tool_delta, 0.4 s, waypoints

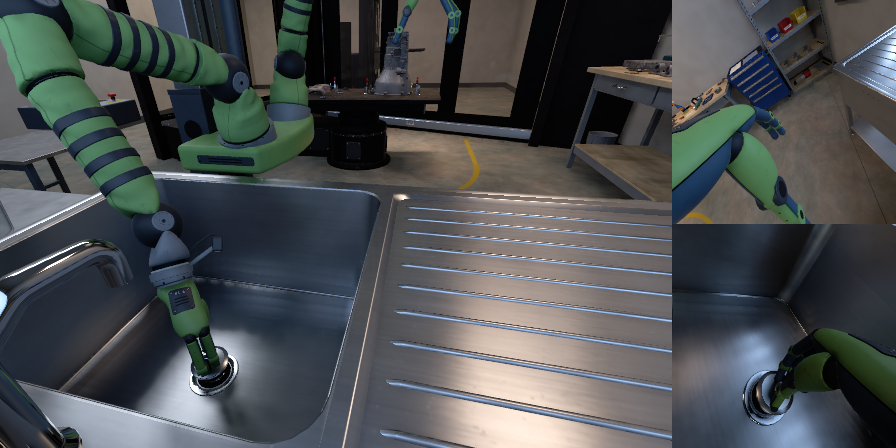R -256 491 394, -3 100 7, 44 7 -89, 21, tips 15 24 146, 23 60 144, 7 60 144. L 225 -1 963, 0 100 0, -97 0 23, 118, tips 15 27 141, 23 -110 144, 6 -110 144. Camera 1164, -2 49 87, 100 3 0

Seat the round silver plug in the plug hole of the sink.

R501500505499500500485t500504500i500497499m500498499 L500500500500500500500
